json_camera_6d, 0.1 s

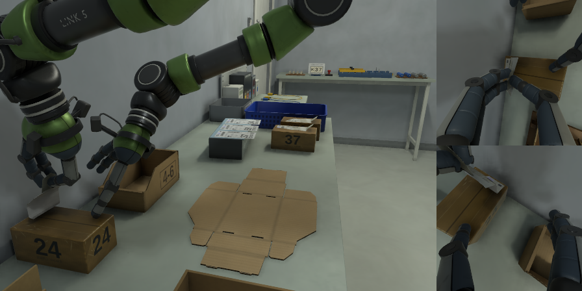R -241 80 667, -63 74 22, -30 -50 81, 126, tips 0 -76 145, 12 74 147, -12 74 147. L -290 56 572, -37 67 65, 85 52 -5, 0, tips 0 7 143, 12 -4 145, -12 -4 145. Base. Camera 374, -1 -95 -30
{"right": {"position": [-0.241, 0.080, 0.667], "rotation": [-0.714, -0.446, -0.540, -0.303, -0.498, 0.812], "gripper": 0.126, "thumb": [0.000, -0.076, 0.145], "index": [0.012, 0.074, 0.147], "middle": [-0.012, 0.074, 0.147]}, "left": {"position": [-0.290, 0.056, 0.572], "rotation": [0.372, -0.530, 0.762, 0.851, 0.522, -0.052], "gripper": 0.000, "thumb": [0.000, 0.007, 0.143], "index": [0.012, -0.004, 0.145], "middle": [-0.012, -0.004, 0.145]}, "base": [0.000, 0.000, 0.000]}

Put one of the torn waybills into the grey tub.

{"right": {"position": [-0.239, 0.086, 0.669], "rotation": [-0.712, -0.427, -0.557, -0.297, -0.535, 0.791], "gripper": 0.118, "thumb": [0.000, -0.071, 0.147], "index": [0.012, 0.074, 0.147], "middle": [-0.012, 0.074, 0.147]}, "left": {"position": [-0.296, 0.039, 0.567], "rotation": [0.372, -0.528, 0.763, 0.851, 0.522, -0.054], "gripper": 0.000, "thumb": [0.000, -0.012, 0.132], "index": [0.012, 0.015, 0.134], "middle": [-0.012, 0.013, 0.135]}, "base": [0.000, 0.000, 0.000]}
